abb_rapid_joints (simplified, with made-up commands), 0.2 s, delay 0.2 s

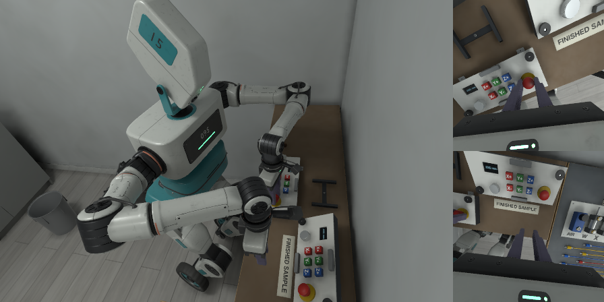R joints 128 42 -121 97 -63 84 28, 468 -231 169, 0 0 -100, 32 -95 0, 23. L joints 90 20 -87 108 -89 92 -90, 378 29 62, 0 0 -100, 4 -100 0, 30. Torso joints 242. Base. Camera 664 -516 868, -48 57 -67, 84 53 -16
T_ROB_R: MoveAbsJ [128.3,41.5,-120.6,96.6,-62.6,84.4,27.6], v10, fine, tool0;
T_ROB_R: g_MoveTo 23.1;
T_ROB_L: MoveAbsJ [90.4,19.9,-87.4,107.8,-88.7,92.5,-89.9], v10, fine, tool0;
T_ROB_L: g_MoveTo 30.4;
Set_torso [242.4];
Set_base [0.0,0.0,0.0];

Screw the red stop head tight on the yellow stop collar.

T_ROB_L: MoveAbsJ [90.0,19.7,-87.1,107.5,-89.0,92.8,-120.2], v10, fine, tool0;
T_ROB_L: g_MoveTo 40.4;
Set_base [0.0,0.1,0.0];
